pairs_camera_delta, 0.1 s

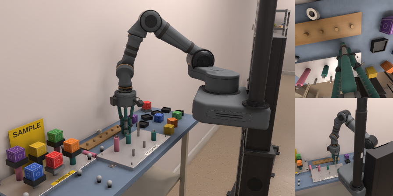R -101 160 1285, -1 96 29, -6 -29 96, 20. Base. Camera 543, 0 -96 -29

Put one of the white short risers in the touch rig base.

position x=+0 y=-9 z=-3 grip=-20 | base forward=+0 left=+0 turn_left=+0.0
